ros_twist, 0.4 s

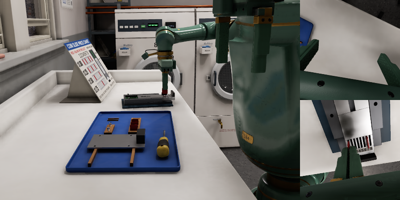R 264 -484 77, 0 0 -100, -14 -99 0, 2. L 369 293 286, 0 0 -100, 0 100 0, 110. Base. Camera 646 770 355, -23 -94 -25, -97 25 -2

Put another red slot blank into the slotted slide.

right_twist: {linear: {x: -0.010, y: -0.033, z: -0.023}, angular: {x: 0.00, y: 0.00, z: 0.00}}
right_gripper: {position: 0.003}
left_twist: {linear: {x: -0.001, y: 0.000, z: 0.000}, angular: {x: 0.00, y: 0.00, z: 0.00}}
left_gripper: {position: 0.110}
cmd_vel: {linear: {x: 0.000, y: 0.000}, angular: {z: 0.000}}
